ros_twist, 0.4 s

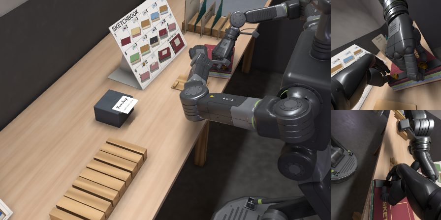R 371 -334 39, 0 0 -100, 21 98 0, 11, tips 18 28 107, 17 66 107, 6 44 73, -10 40 65, -21 39 59. L 474 -318 62, 21 -46 -86, -36 78 -50, 4, tips 15 -37 125, 21 -56 126, 4 -56 125, -12 -57 122, -27 -59 109. Base. Camera 5 1027 1016, 33 -68 -66, -90 -43 0

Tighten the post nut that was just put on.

right_twist: {linear: {x: -0.003, y: 0.003, z: 0.003}, angular: {x: 0.00, y: 0.00, z: 0.83}}
right_gripper: {position: 0.011}
right_thumb: {thumb_x: 0.000, thumb_y: 0.003, thumb_z: -0.003}
right_index: {index_x: 0.000, index_y: 0.000, index_z: 0.000}
right_middle: {middle_x: 0.000, middle_y: 0.000, middle_z: 0.000}
right_ring: {ring_x: 0.000, ring_y: 0.000, ring_z: 0.000}
right_little: {little_x: 0.000, little_y: 0.000, little_z: 0.000}
left_twist: {linear: {x: -0.001, y: 0.000, z: 0.001}, angular: {x: 0.00, y: 0.00, z: 0.00}}
left_gripper: {position: 0.010}
left_thumb: {thumb_x: 0.000, thumb_y: 0.000, thumb_z: 0.000}
left_index: {index_x: 0.000, index_y: 0.000, index_z: 0.000}
left_middle: {middle_x: 0.000, middle_y: 0.000, middle_z: 0.000}
left_ring: {ring_x: 0.000, ring_y: 0.000, ring_z: 0.000}
left_little: {little_x: 0.000, little_y: 0.000, little_z: 0.000}
cmd_vel: {linear: {x: 0.000, y: 0.000}, angular: {z: 0.000}}
